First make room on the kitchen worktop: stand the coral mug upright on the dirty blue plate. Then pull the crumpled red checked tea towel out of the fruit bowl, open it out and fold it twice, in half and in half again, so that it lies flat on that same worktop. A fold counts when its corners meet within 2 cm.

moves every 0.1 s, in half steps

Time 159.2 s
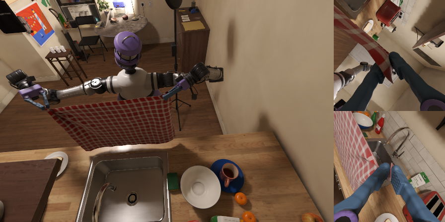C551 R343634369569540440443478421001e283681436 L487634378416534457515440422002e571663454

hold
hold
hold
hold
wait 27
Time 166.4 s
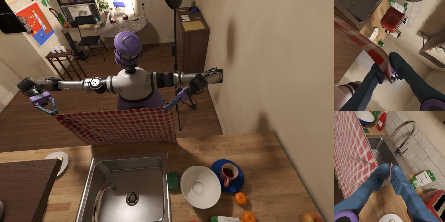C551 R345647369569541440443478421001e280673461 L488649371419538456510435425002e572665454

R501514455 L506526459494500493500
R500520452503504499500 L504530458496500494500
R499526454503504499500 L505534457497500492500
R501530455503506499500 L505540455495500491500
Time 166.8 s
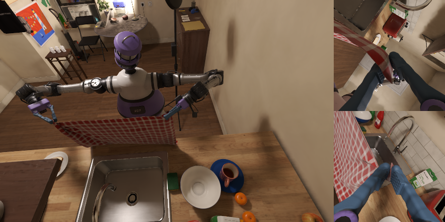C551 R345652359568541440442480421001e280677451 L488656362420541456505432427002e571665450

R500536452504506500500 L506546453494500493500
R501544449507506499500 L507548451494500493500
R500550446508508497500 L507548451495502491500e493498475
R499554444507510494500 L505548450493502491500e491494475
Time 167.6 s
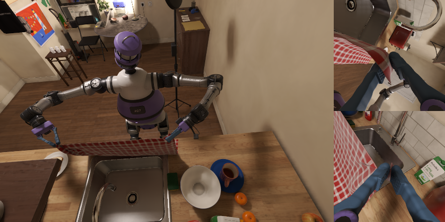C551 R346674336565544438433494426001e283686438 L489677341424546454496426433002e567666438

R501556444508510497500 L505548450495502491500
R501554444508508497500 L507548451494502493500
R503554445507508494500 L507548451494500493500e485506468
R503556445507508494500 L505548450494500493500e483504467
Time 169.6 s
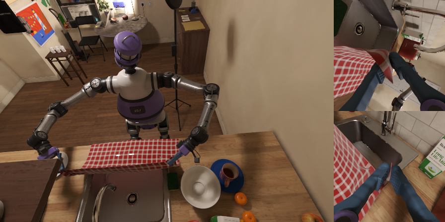C551 R348698312561547436425508434001e292697421 L491698320428550453486422439002e559671421

hold
hold
hold
hold
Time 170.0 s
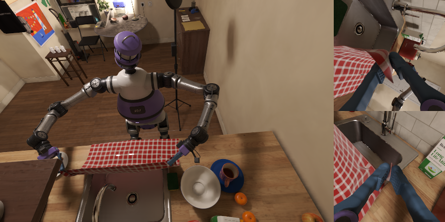C551 R348698312561547436425508434001e292697421 L491698320428550453486422439002e559671421

hold
hold
hold
hold
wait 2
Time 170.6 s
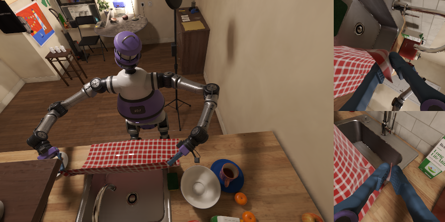C551 R348698312561547436425508434001e292697421 L491698320428550453486422439002e559671421

hold
hold
hold
hold
hold
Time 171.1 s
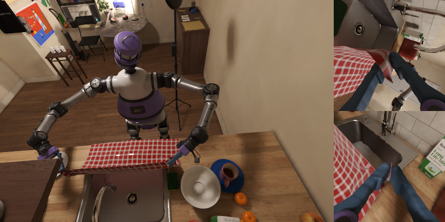C551 R348698312561547436425508434001e292697421 L491698320428550453486422439002e559671421

hold
hold
hold
hold
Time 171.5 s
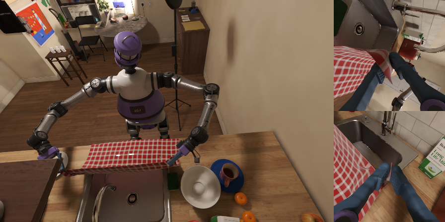C551 R348698312561547436425508434001e292697421 L491698320428550453486422439002e559671421

hold
hold
hold
hold
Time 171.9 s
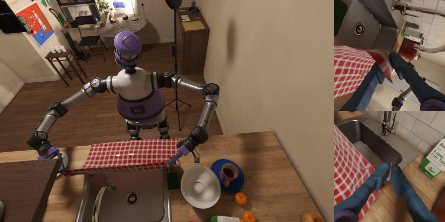C551 R348698312561547436425508434001e292697421 L491698320428550453486422439002e559671421

hold
hold
hold
hold
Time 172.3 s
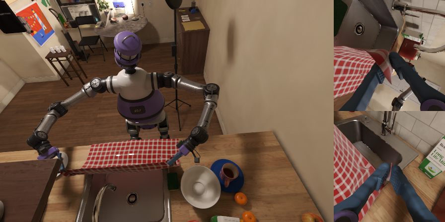C551 R348698312561547436425508434001e292697421 L491698320428550453486422439002e559671421

hold
hold
hold
hold
hold
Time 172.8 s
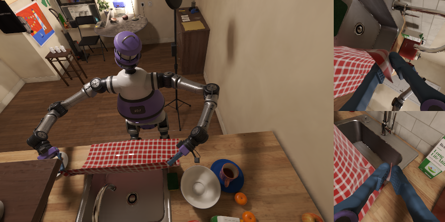C551 R348698312561547436425508434001e292697421 L491698320428550453486422439002e559671421

hold
hold
hold
hold
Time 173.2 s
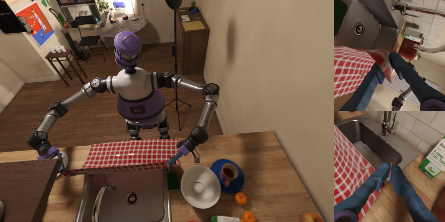C551 R348698312561547436425508434001e292697421 L491698320428550453486422439002e559671421

hold
hold
hold
hold
hold
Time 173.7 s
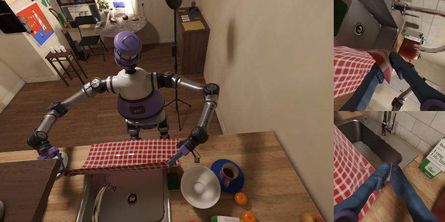C551 R348698312561547436425508434001e292697421 L491698320428550453486422439002e559671421

hold
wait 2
Re503508497
Re511528494
Re520542489
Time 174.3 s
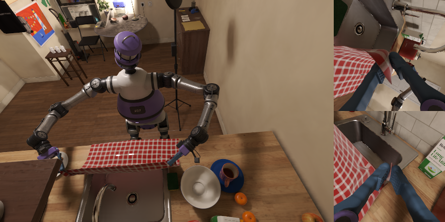C551 R348698312561547436425508434001e293700420 L491698320428550453486422439002e559671421

Re526548484
Re528546485
Re531546482
R500498500e536546480
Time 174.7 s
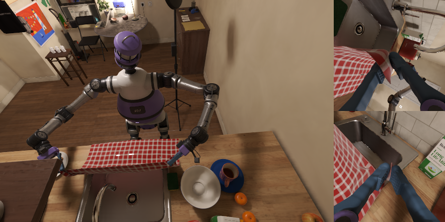C551 R348698312561547436425508434001e299710417 L491698320428550453486422439002e559671421

Re541546478
Re546544477
Re550542477
Re554538474
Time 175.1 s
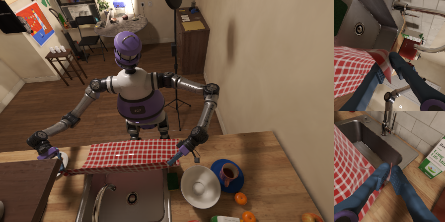C551 R348698312561547436425508434001e309720412 L491698320428550453486422439002e559671421

Re556534473
Re561530473
Re563524472
Re564520470
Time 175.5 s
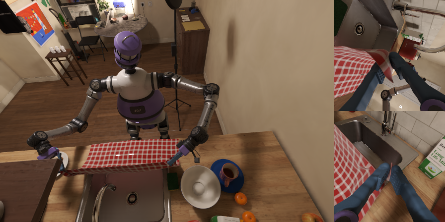C551 R348698312561547436425508434001e322727406 L491698320428550453486422439002e559671421

R500504511502502501500e549522485 L503506510498502499500
R501514530503504499500e523528512 L504514527495506496500
R503522551505506498500 L507522546492510493500
R504526564506506496500 L511528558491514490500
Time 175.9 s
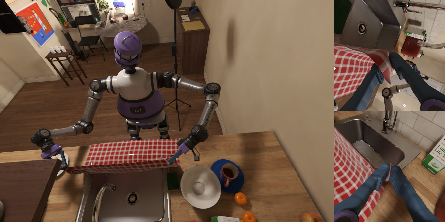C551 R348701319560547435423510437001e329734407 L491701325427551454481420442002e562673425

R506530571507506494500 L511534563491514490500
R506532571509508495500 L510536562491514490500
R507532569509508495500 L510536562491516490500e521512543
R505536567509508495500 L511538558491516490500e520510542
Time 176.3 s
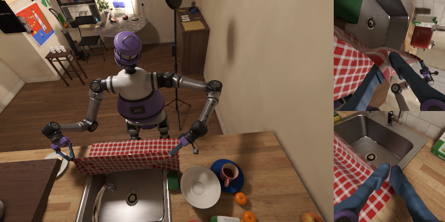C551 R349708334558548434420517442001e330744419 L493709339426553458470418451002e567676435

R507538563509508493500 L511540554491514490500e517512539
R507540559512508492500 L510544551493512491500e515512538
R507542557512510492500 L510544549492512493500e512510535
R506542554512510492500 L510544549492514493500
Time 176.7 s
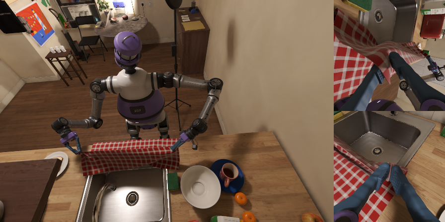C551 R351717347555550433417525450001e334752431 L495718350426555461460418459002e570679443

R506542554512510492500 L511544548493512491500
R507542552511510494500e535526553 L510544545495512491500
R507542548511512494500e551526544 L509540542495512491500
R504542543512512492500e555522539 L508540540495512491500
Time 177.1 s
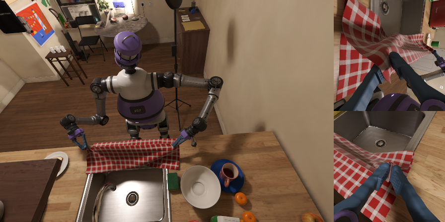C551 R352726358552552433415534460001e342758443 L497727359426557465452418467002e572681449

R503540540512512492500e553518539 L507540537495512491500
R505540536511512494500e549514539 L506538535497512492500
R504538534511510494500e543512539 L507536531497512492500
R503534529509510495500e536508538 L506532528496510494500
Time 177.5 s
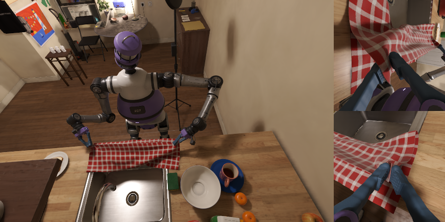C551 R353735367549555433414542471001e354762452 L498735367426560469445420474002e573682453

R503524520506508496500e525504529 L504524521498508495500
R500510511e510502513 L502512512
R499502502
hold
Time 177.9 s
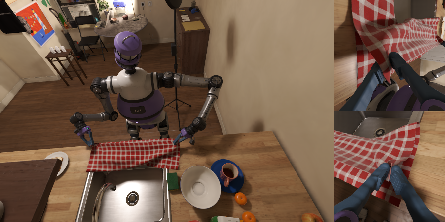C551 R353738369548556432414544475001e357762456 L498738369427562471443421477002e573682454

hold
hold
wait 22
R499510504 L501510513500504500500
R495520507499498502500 L501520524501508498500
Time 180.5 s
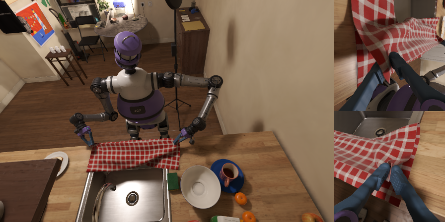C551 R353739369548556432414544475001e357762457 L498739370426562472442421478002e573683455

R494524509499498504500 L501522529501510498500
R494524509499498504500 L500524528501510498500
R497524507 L500524528501508498500
R498522506 L501524524500508496500
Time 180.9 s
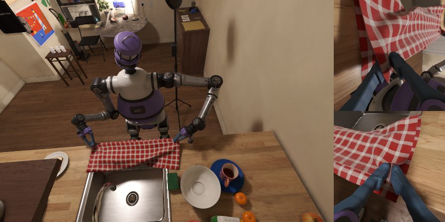C551 R352744371548556433413542473001e359763462 L498744377425563478440422481002e574683456

R498520506 L502524522500508496500
R497518503499500502500 L501520518501506498500
L500512511
hold
